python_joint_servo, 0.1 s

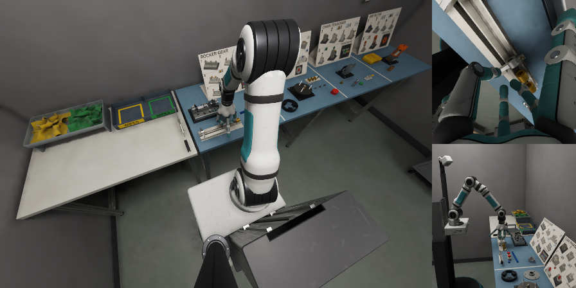R joints 15 24 117 -1 42 77, 493 -118 82, -6 0 -100, 0 -100 0, 25, tips 0 -22 145, 110 -36 132, 12 16 145, -12 16 145, -111 -36 131. Torso joints 674. Base. Camera 3 160 783, 46 -20 -87, -39 -92 0
arm.servo_j([0.257, 0.424, 2.046, -0.025, 0.730, 1.336])
arm.gripper.move(0.025)
arm.move_thumb(0.000, -0.022, 0.145)
arm.move_index(0.110, -0.036, 0.132)
arm.move_middle(0.012, 0.016, 0.145)
arm.move_ring(-0.012, 0.016, 0.145)
arm.move_little(-0.111, -0.036, 0.131)
torso.move(0.674)
base.move(0.000, 0.000, 0.000)

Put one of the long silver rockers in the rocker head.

arm.servo_j([0.257, 0.439, 2.049, -0.026, 0.713, 1.336])
arm.gripper.move(0.020)
arm.move_thumb(0.000, -0.017, 0.143)
arm.move_index(0.110, -0.035, 0.132)
arm.move_middle(0.010, 0.013, 0.144)
arm.move_ring(-0.009, 0.013, 0.144)
arm.move_little(-0.109, -0.036, 0.132)
base.move(0.000, 0.000, 0.001)
